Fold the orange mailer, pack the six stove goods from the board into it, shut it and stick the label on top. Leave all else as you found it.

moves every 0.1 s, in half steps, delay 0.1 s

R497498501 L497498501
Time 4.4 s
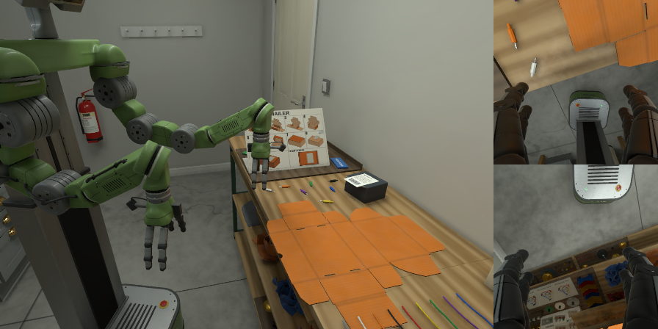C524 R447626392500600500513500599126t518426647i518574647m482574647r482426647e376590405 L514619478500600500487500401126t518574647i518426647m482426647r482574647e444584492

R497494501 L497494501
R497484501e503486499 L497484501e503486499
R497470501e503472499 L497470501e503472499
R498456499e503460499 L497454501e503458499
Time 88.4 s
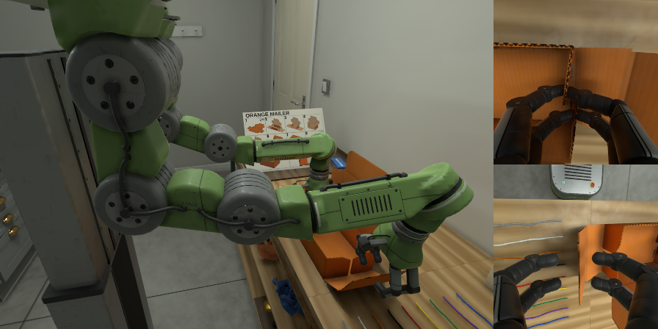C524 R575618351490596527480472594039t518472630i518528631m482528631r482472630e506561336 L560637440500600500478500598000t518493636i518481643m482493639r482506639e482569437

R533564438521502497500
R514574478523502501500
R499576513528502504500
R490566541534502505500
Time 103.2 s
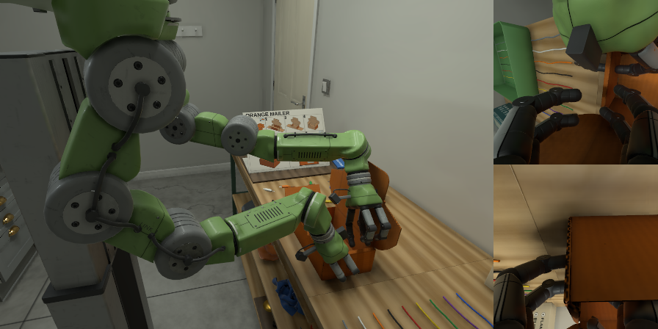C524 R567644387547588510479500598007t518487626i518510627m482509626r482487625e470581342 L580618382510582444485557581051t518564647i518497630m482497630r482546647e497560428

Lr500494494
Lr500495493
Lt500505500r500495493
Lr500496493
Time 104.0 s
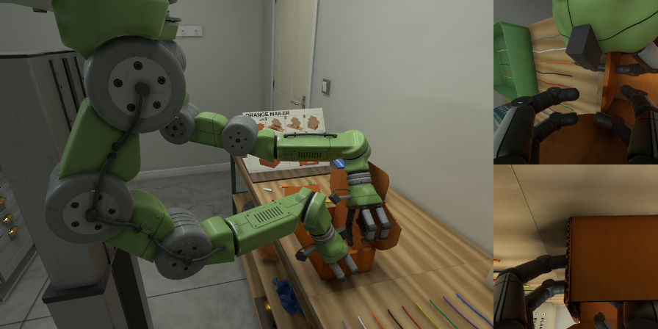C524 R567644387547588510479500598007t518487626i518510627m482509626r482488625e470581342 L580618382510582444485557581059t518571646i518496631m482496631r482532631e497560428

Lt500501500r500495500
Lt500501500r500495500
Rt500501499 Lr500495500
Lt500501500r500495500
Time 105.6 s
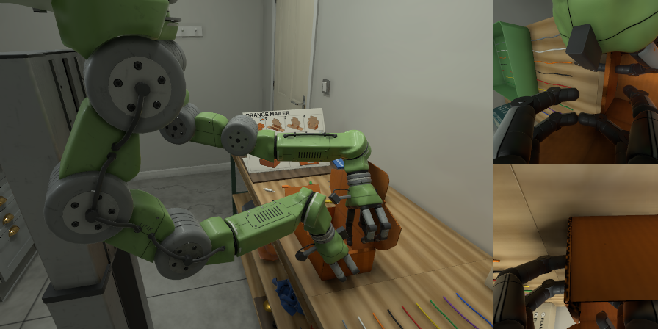C524 R567644387547588510479500598007t518487626i518510626m482509626r482488626e470581342 L580618382510582444485557581061t518573646i518496631m482496631r482510631e497560428

Lt500497501i500502498m500503498r500497498
Lt500481505i500514490m500515489r500486489
Ri500499499 Lt500500501i500499500m500501499r500497499
Lt500500499r500496500
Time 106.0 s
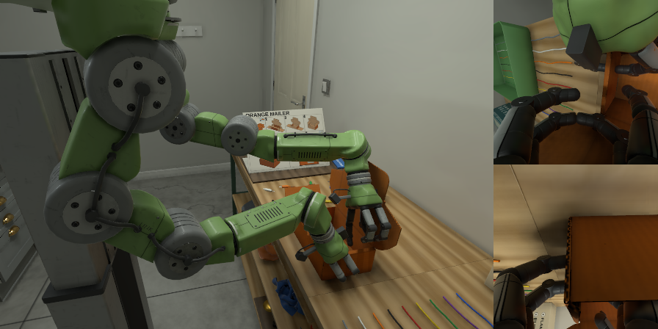C524 R567644387547588510479500598007t518487626i518510626m482509626r482488626e470581342 L580618382510582444485557581045t518564649i518503626m482496630r482508630e497560428

Li500492505
Lt500501498
Lt500500499r500497499
hold
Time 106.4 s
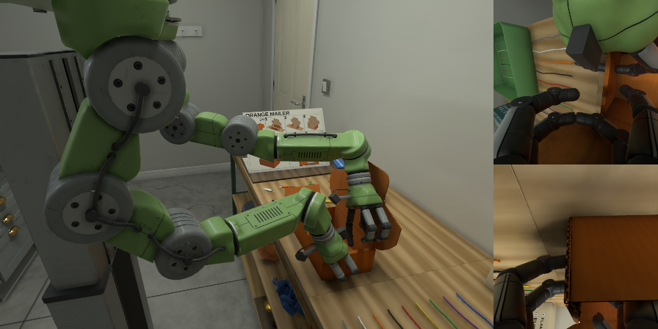C524 R567644387547588510479500598007t518487626i518510626m482509626r482488626e470581342 L580618382510582444485557581056t518568647i518496630m482494632r482507632e497560428

Lt500499500
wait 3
Lt500501500i500501499r500497498
Lt500487505i500513492m500515490r500485490
Lt500469505i500523481m500525479r500475479
Lt500459502i500526476m500529472r500470472
Lt500469499i500516486m500529473
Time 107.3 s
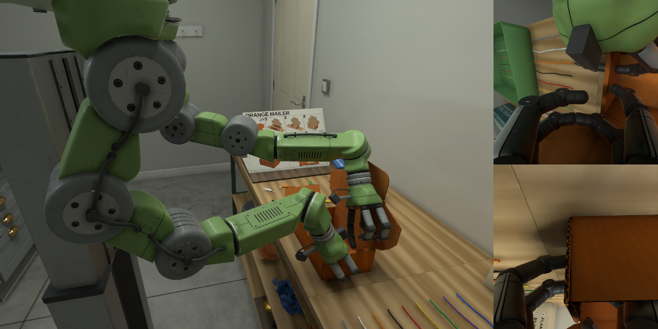C524 R567644387547588510479500598007t518487626i518510626m482509626r482488626e470581342 L580618382510582444485557581009t518541652i518515615m482495630r482505630e497560428

Rm500492497 Lt500528495i500481516m500501501r500499501
Lt500537496i500475521
hold
Lm500502499
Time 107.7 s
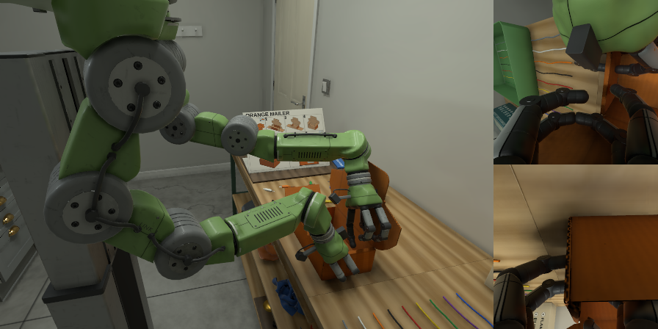C524 R567644387547588510479500598007t518487626i518510626m482509627r482488626e470581342 L580618382510582444485557581048t518564648i518500629m482494632r482506632e497560428

Lt500501499
Lt500499500
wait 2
Lt500501500
hold
Lt500502501i500502499m500505497r500495497
Lt500486504i500514490m500517488r500483488
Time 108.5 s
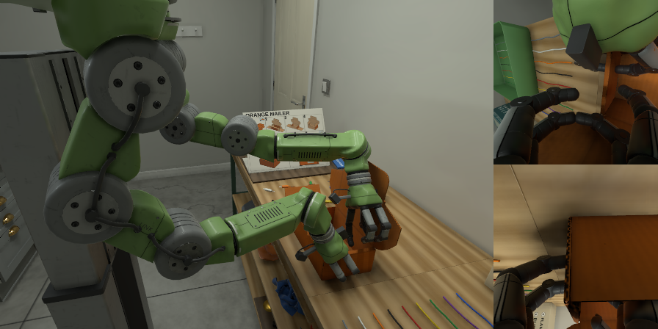C524 R567644387547588510479500598007t518487626i518510626m482509627r482488626e470581342 L580618382510582444485557581054t518567647i518496630m482494632r482506632e497560428

Lt500468504i500524480m500526477r500473477
Lt500460501i500525477m500530472r500470472
Lt500471499i500515488
Lt500529495i500480516m500501500r500499500
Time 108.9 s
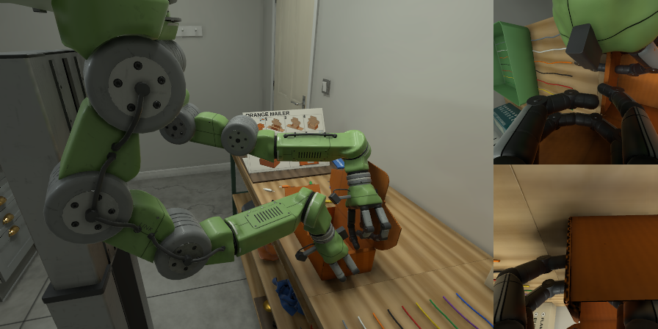C524 R567644387547588510479500598007t518487626i518510626m482509627r482488626e470581342 L580618382510582444485557581000t518528650i518521610m482495630r482505630e497560428

Lt500538497
Lt500533496
Lt500511497
hold
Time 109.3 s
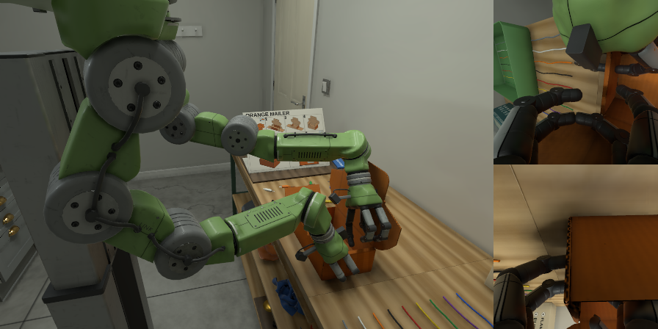C524 R567644387547588510479500598007t518487626i518510626m482509627r482488626e470581342 L580618382510582444485557581052t518565647i518497630m482494631r482506632e497560428

Rm500492496 Lt500499500
hold
Lt500499500
hold
Lt500501500
hold
Lt500502501i500501499r500497498
Lt500487504i500513491m500515490r500485489
Lt500470504i500523481m500525480r500475479
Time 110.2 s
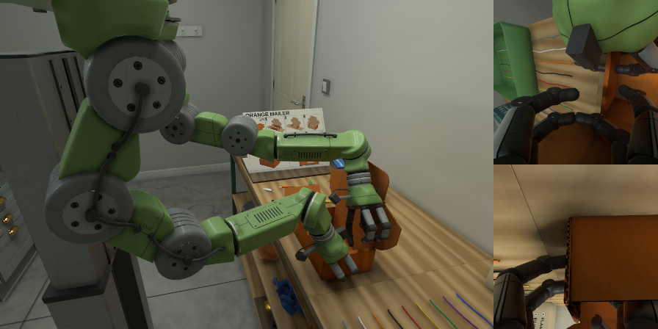C524 R567644387547588510479500598007t518487626i518510626m482509627r482487626e470581342 L580618382510582444485557581054t518566647i518497630m482494631r482506632e497560428

Lt500460501i500525476m500529472r500470472
Lt500470499i500516487m500529473
Li500504500m500530473r500470473
Lt500496499i500497509m500529474r500471474
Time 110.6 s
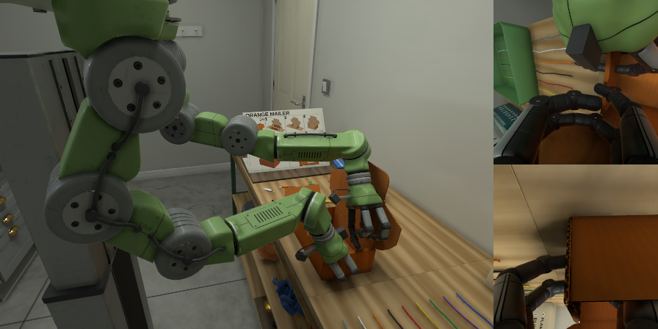C524 R567644387547588510479500598007t518487626i518510626m482509627r482487626e470581342 L580618382510582444485557581000t518526649i518522610m482495630r482505630e497560428

Rr500508495 Lt500543497i500474520m500501501r500499501
Lt500541498
hold
Lt500510497r500498499
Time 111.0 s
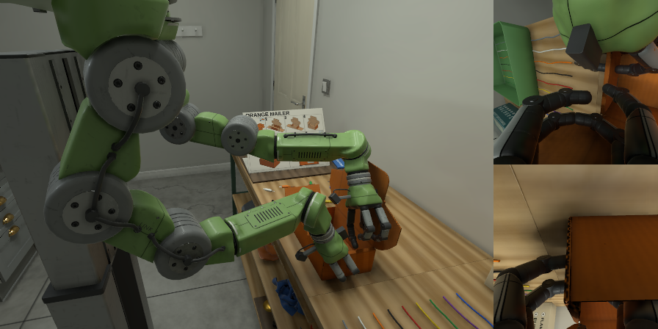C524 R567644387547588510479500598007t518487626i518510626m482509627r482487626e470581342 L580618382510582444485557581044t518561648i518501628m482494632r482506632e497560428

Lt500503499
Lt500502499
Lt500503500
Lt500489504i500512492m500515490r500485490
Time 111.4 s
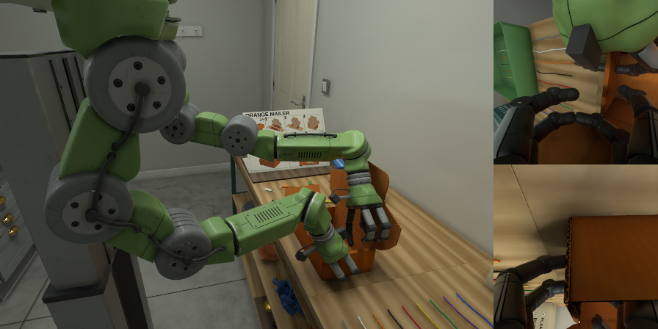C524 R567644387547588510479500598007t518487626i518510626m482509627r482487626e470581342 L580618382510582444485557581055t518567646i518496630m482494632r482506632e497560428

Lt500472505i500522483m500525480r500475480
Lt500459502i500527475m500530471r500470471
Li500518483m500530472r500470472
Lt500487498i500501502m500523484r500477484
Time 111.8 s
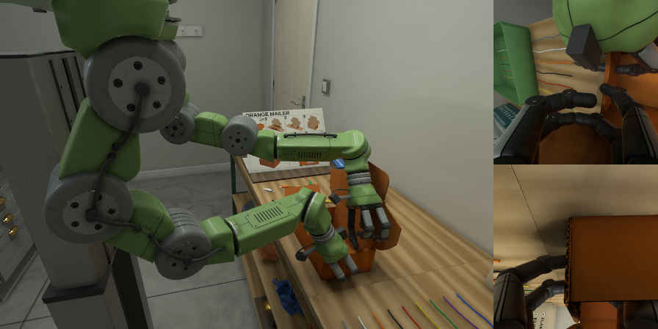C524 R567644387547588510479500598007t518487626i518510626m482509627r482487626e470581342 L580618382510582444485557581000t518530650i518521610m482495630r482505630e497560428

Lt500508498i500471527m500495508r500506508
Lt500520498i500443536m500463516r500537516
Lt500520497i500437528m500461513r500540513
Li500452513m500463508r500537508
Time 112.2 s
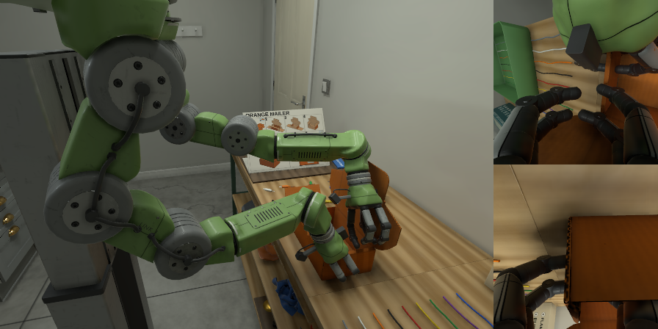C524 R567644387547588510479500598007t518487626i518510626m482509627r482488626e470581342 L580618382510582444485557581051t518544648i518476644m482470645r482530645e497560428

Lt500505499
hold
hold
hold
Lt500498500i500501500m500502500r500498500
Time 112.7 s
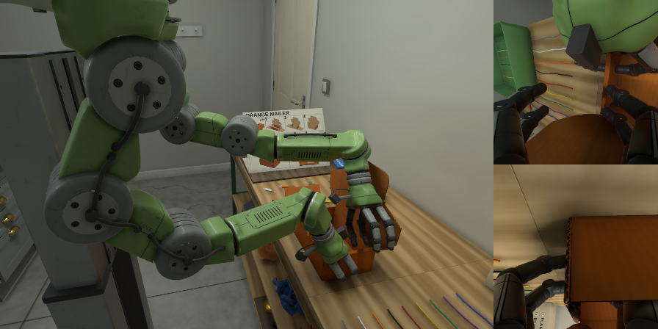C524 R567644387547588510479500598007t518487626i518510626m482509627r482488626e470581342 L580618382510582444485557581080t518548647i518452647m482453647r482548646e497560428

Lt500494499i500505500m500505499r500495499
hold
Lt500496498i500505498m500505496r500494496
Lt500495494i500505495m500506493r500494493
Li500505493r500495493
Lt500495493i500504493m500504493r500496493
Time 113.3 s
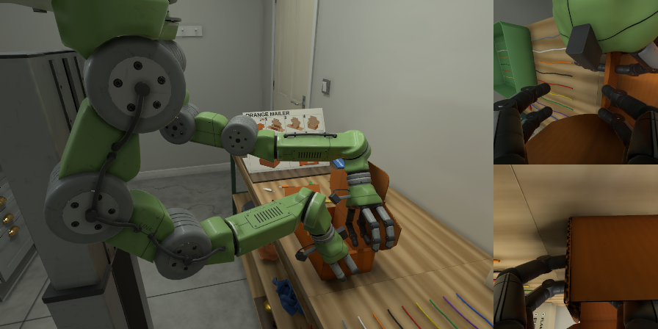C524 R567644387547588510479500598007t518487626i518510626m482509627r482488626e470581342 L580618382510582444485557581065t518540643i518459644m482461641r482539641e497560428

Lt500496494i500504493m500504493r500496493
Li500504493m500505493r500495493
Lt500498497i500505493m500505494r500495494
Lt500499498i500505495m500505497r500495497
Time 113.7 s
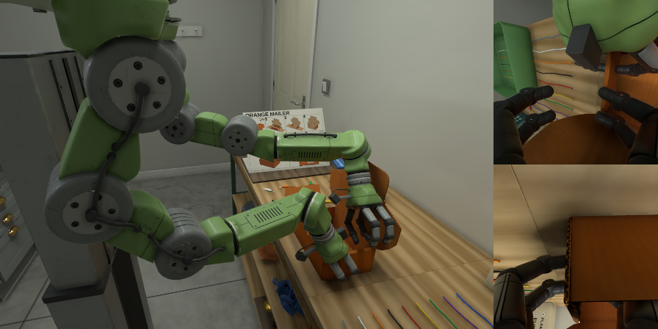C524 R567644387547588510479500598007t518487626i518510626m482509627r482488626e470581342 L580618382510582444485557581055t518535636i518465635m482467633r482533633e497560428

Lt500498497i500505497m500504499r500496499
Lt500497496i500505499m500504500r500495500
Lt500496497m500505500r500495500
Lt500496498i500505500m500505500r500495500
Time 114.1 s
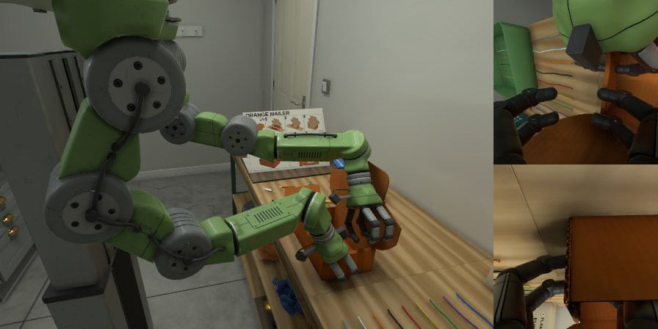C524 R567644387547588510479500598007t518487626i518510626m482509627r482488626e470581342 L580618382510582444485557581046t518533632i518471631m482471631r482528631e497560428

Lt500496500i500505500m500505500r500495500
Lt500497500i500505500m500505500r500495500
Lt500494500i500505500m500505500r500495500
Li500505500m500505500r500495500
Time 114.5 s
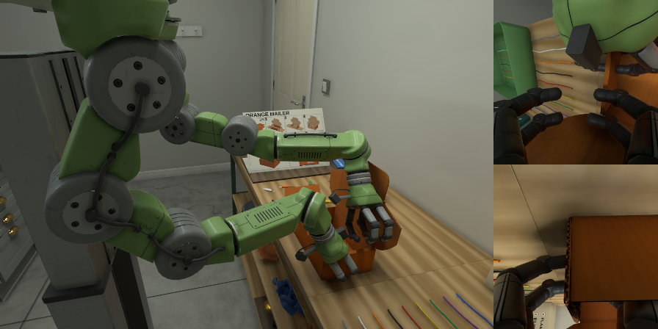C524 R567644387547588510479500598007t518487626i518510626m482509627r482488626e470581342 L580618382510582444485557581036t518528631i518476631m482477631r482522631e497560428

Lt500495500i500505500m500505500r500495500
Lt500496500i500505500m500505500r500495500
Lt500496500i500505500m500505500r500495500
Lt500496500i500505500m500505500r500495500
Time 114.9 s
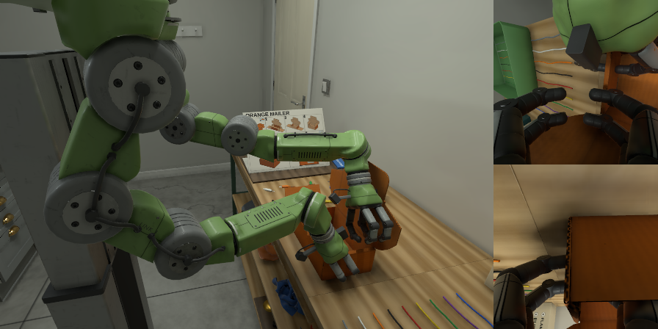C524 R567644387547588510479500598007t518487626i518510626m482509627r482488626e470581342 L580618382510582444485557581024t518522631i518482631m482483631r482516631e497560428

Lt500495500i500505500m500506500r500495500
Lt500495500i500505500m500505500r500495500
Lt500495500i500505500m500506500r500495500
Lt500495500i500505500m500506500r500495500
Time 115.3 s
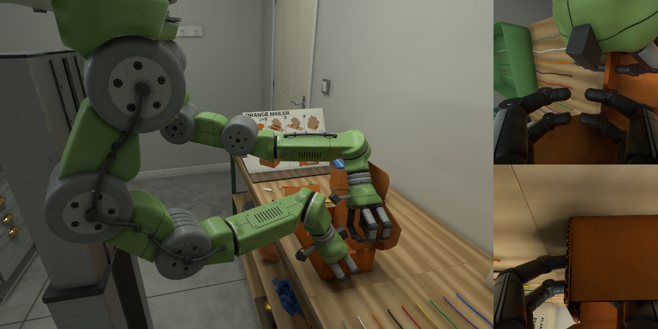C524 R567644387547588510479500598007t518487626i518510626m482509627r482488626e470581342 L580618382510582444485557581013t518516631i518488631m482489631r482511631e497560428

Rt501502498 Lt500495500i500505500m500506500r500495500
Lt500495500i500505500r500495500
Lt500495500i500505500
Rt500501499 Lt500495500
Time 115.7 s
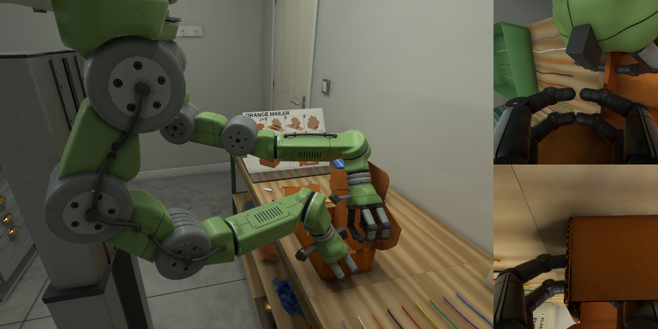C524 R567644387547588510479500598007t519488625i518510626m482509627r482488626e470581342 L580618382510582444485557581001t518510631i518493631m482494632r482507632e497560428

Lt500495500
Lt500498498i500504498m500505497r500495497
Lt500492494i500513491m500514490r500486491
Lt500486488i500523482m500524481r500477482
L497500501t500480483i500529473m500531472r500470472
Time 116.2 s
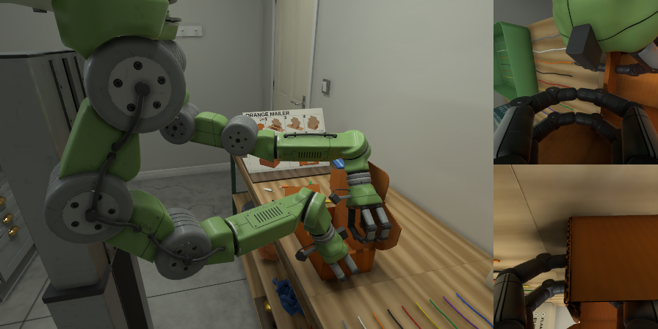C524 R567644387547588510479500598007t519487625i518510626m482509627r482488626e470581342 L580618382510582444485557581000t518506630i518496630m482495631r482505631e497560428

L496516502498498499500r500471473
L496536507497494501500
L497546508t500481485i500528475
L498540506
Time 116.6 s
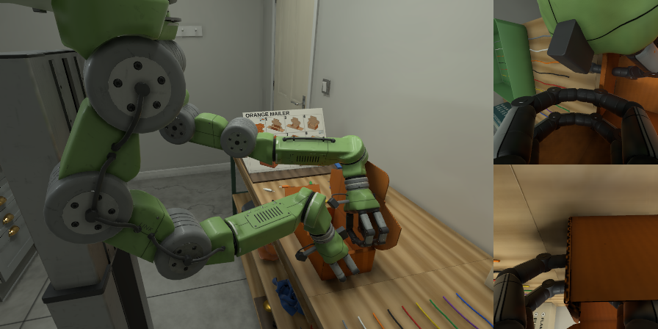C524 R567644387547588510479500598007t519487625i518510626m482509627r482487626e470581342 L580624383511582443482558580000t518506630i518497630m482495631r482505630e496562429

L498534503
L496530502
L494534501
L494542501r500472474
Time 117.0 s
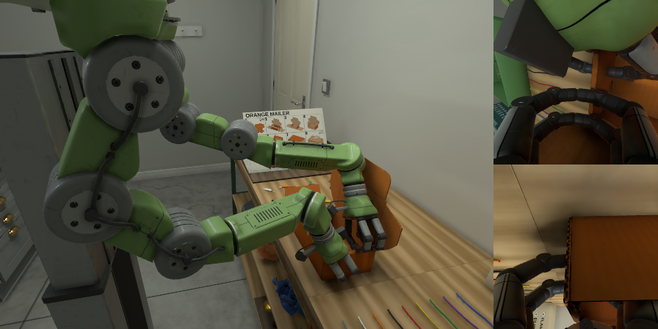C524 R566643387547588510479500598007t519487625i518510626m482509627r482487626e471581342 L580628384513582444483558580000t518506630i518496630m482494630r482503630e497563429

Rt500501500m500492495 L493542503
L492542502
hold
Ri501500500m500491494
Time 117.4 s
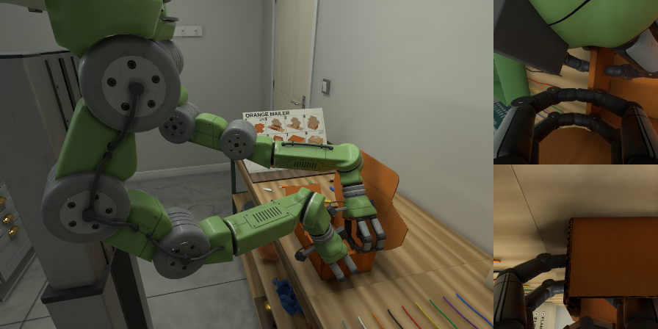C524 R566644387547587510479500598007t519487626i518510626m482509628r482487626e471581342 L580628384514582444483557580000t518505629i518496630m482494630r482503630e497564429

L492540497
hold
L491544499
L490550501
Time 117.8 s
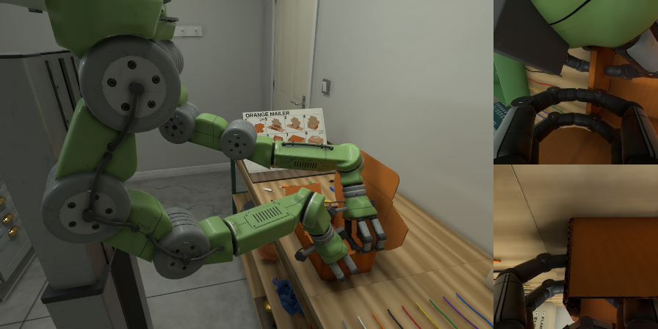C524 R566643387547587510479500598007t519487626i518511626m482509628r482487626e471581342 L581628384514582445483557580000t518505629i518496630m482494630r482503630e497564429

L490552501
L490554501
Rm501491493
hold
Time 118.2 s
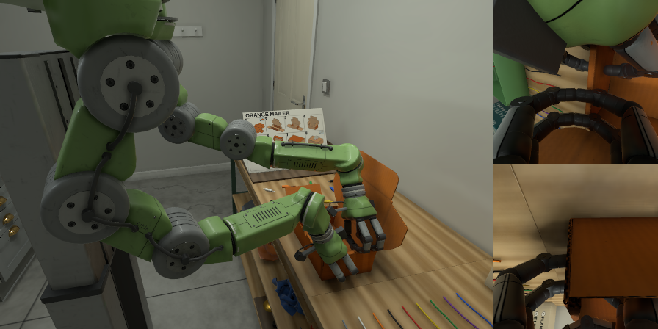C524 R566643387547587510478500598007t519487626i518511626m482509628r482487626e471581342 L580628385514582445483557580000t518504629i518495630m482493630r482503630e497564429

Ri501499500
Ri501499500m501491493
Ri501499500m501491493
Ri501499500m501491493r501509495 L489556498
Ri501499500m501491493r501509495 L489558498
R503502499i501499500m501491493r501509495
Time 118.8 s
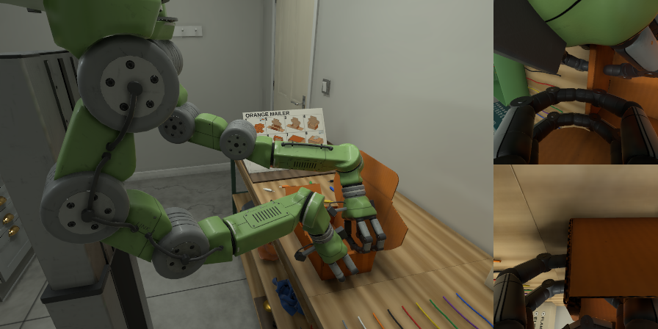C524 R566643387547587510478500598007t519487626i518511627m482509628r482487626e471581342 L581628385514582445483557580000t518504629i518495629m482493630r482503630e497564429

Ri501499499r501509494
Ri501499499m501491493r501509494 L489558498
Ri501499499m501491493r501509494
R507504500i501500500m501491493r501509494
Ri501500500m501491493r501509494
Ri501500500m501491493r501509495
Ri501499500m501490493r501509495
R507504500i501499500m501490493r501509495
Ri501499500m501490493r501509495
Ri501499499m501490493r501509494
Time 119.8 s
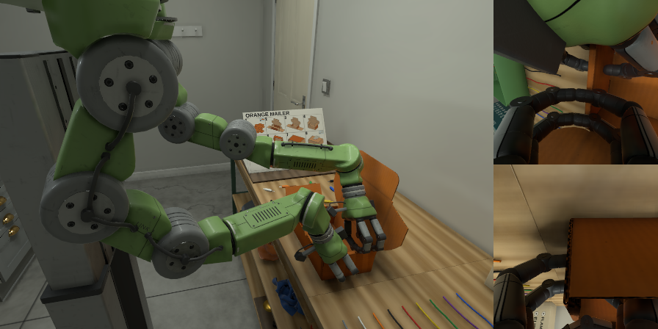C524 R566643386548587510478500598007t519487626i518511627m482509627r482487626e471581342 L581628385514582445483557580000t518504629i518495629m482493630r482503630e497564429

Ri501499499m501490493r501509494
Ri501499499m501490493r501509494
Rt499497502i501504502m501494496r501505497
Ri501505502m501495496r501504498
Ri501505502m501495496r501504498
Rt500498500i500500498m500498498r500500501
Rt501500499i500497497m500496497r500502499
Rt501501499i500495497r500503499 L507506500500500500500
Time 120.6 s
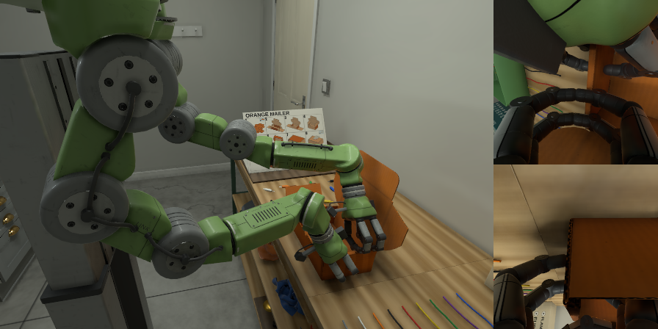C524 R566643387548587510478500598014t518484628i518514627m482509627r482487627e471581342 L581628385514582445483557580000t518504629i518495629m482493630r482503630e497564429

Rt500507499i500491497m500490496r500509497
R506504499t500508499i500492498m500489496r500509498
Ri500494499
Rr500511496
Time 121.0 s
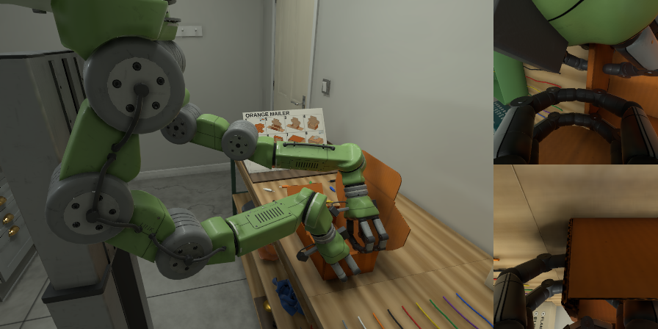C524 R568643387548587510479500598005t519488628i518509626m482508627r482487627e471581342 L582628385514583446483556581000t518505629i518496630m482494630r482504630e497564429

Ri500494497m500489494
R491506499m500490495r500510496
R487506499499502502500t500503498i500496498m500491496r500508497 L495508497499500502500
R487506499t500502499i500499499m500493497r500506498
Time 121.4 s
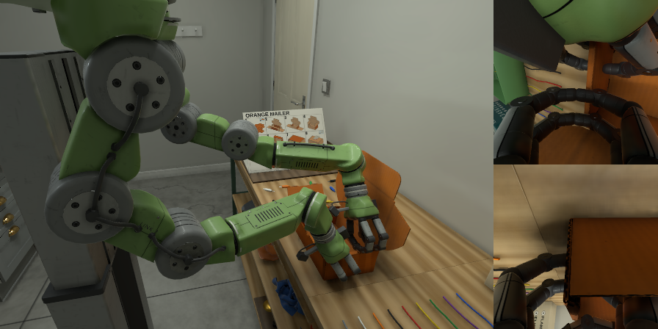C524 R567643387548587510479500598005t519488628i518509627m482508628r482487628e470581342 L582628385514582445483557581000t518505629i518496630m482494630r482504630e497564429

Rt500501499i500501500m500495497r500505498
Rt500499500i500502501m500497498r500503499
Ri500503501m500498499r500502499
R500498500500500500500m500499499
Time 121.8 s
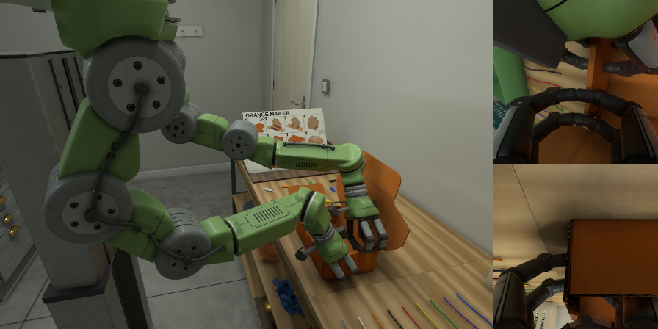C524 R566643386547588510479500598008t519487629i518511628m482508629r482486629e470581342 L582628385514582445483557581000t518505629i518496630m482494630r482504630e497564429

Ri500502501
Rr500502499
Rm500498500r500502500
L496506500
Rt500499501i500502501m500501500r500501500 L496498500
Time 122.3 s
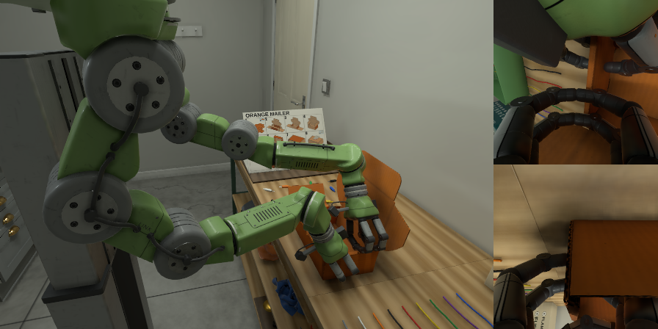C524 R567643386547588510479500598010t519486629i518513629m482509629r482486629e470581342 L582628385514582445483557581000t518505629i518496630m482494630r482504630e497563429

Rt500497502i500504502m500506501r500498501 L497488498
Rt500496502i500505502m500509501r500496501 L495474497
Rt500496501i500504501m500508501r500496501 L494462498
Ri500503501m500506501r500496501 L490460501
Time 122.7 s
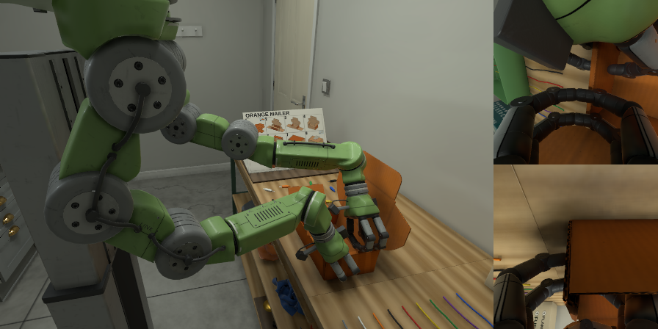C524 R567643387547587510479500598018t519483631i518517630m482515630r482484630e470581342 L582625384514582445483557581000t518505630i518496630m482494630r482504630e496563429

Rm500503500r500498500 L492460502
Rm500501500 L492474502
L497488501
hold
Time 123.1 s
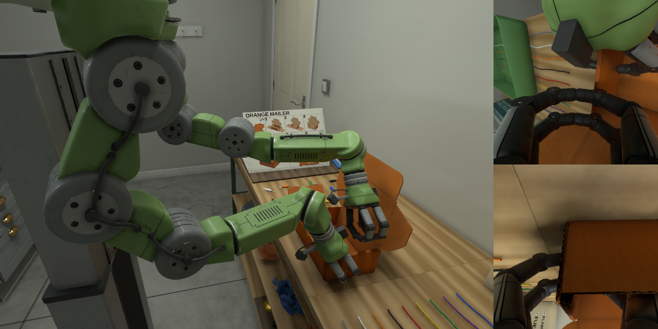C524 R567643387547588510479500598022t519481631i518519631m482519631r482481631e470581342 L580618385514582445483557581000t518505630i518496630m482494630r482504630e494562429

hold
hold
hold
Ri500500499
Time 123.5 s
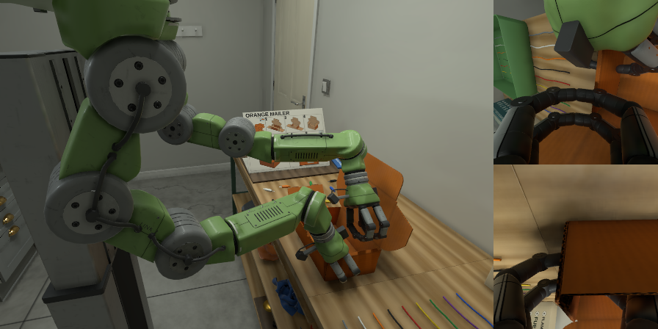C524 R567643387547588510479500598022t519481631i518519631m482519631r482481630e470581342 L581618385514582445483557580000t518505630i518496630m482494630r482504630e495561429

R497502498t500505500m500495500r500505500
R493504496i500499500
R490506494t500502500i500499500m500495500
R493504493500502500500t500498500i500500501m500495500r500498500
Rt500505496i500489494m500490494r500510494
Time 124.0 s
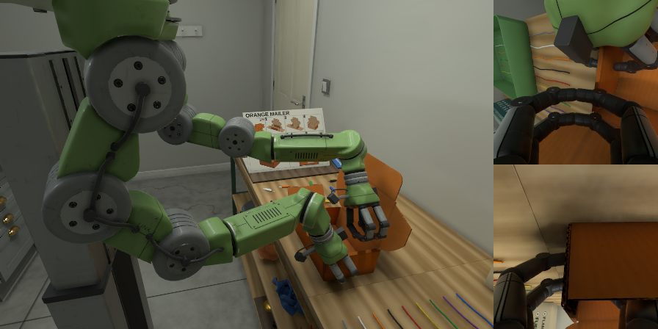C524 R566644385547588510480500598019t519484631i518519631m482515631r482484631e469581341 L581618385514582445483557580000t518505630i518496630m482494630r482504630e495561429

Rt500514491i500478487m500479486r500521486
Rt500520486i500471478m500472476r500530477
Rt500515491i500479486m500475481r500525483
Ri500480487
Rm500475481
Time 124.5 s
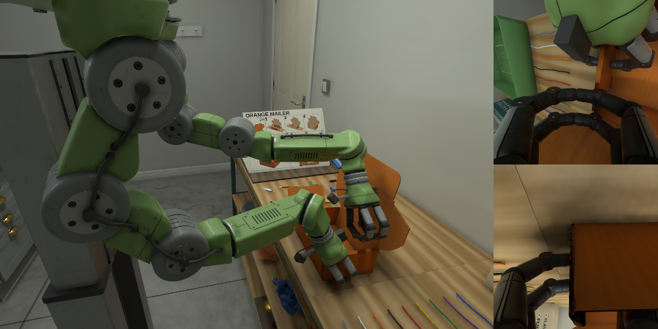C524 R566644385547588509480500598005t519490628i518511626m482510628r482489627e469581341 L581619385514582445483557580000t518505630i518496630m482494630r482504630e495561429

Rm500475480
Rt499513490i500479485r500524482
hold
L498508496499502502500
L495524485498506503500
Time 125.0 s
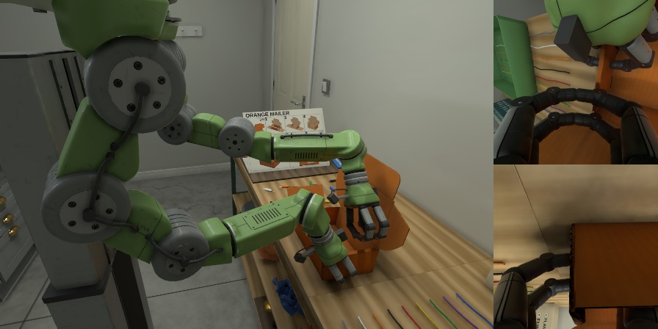C524 R566644385547588509480500598005t518490628i518511627m482510629r482490628e469581341 L581619385514582445483557580000t518505630i518496630m482494630r482504630e495561429

L495538482500508504500
L498540489
L499538497
L500532500
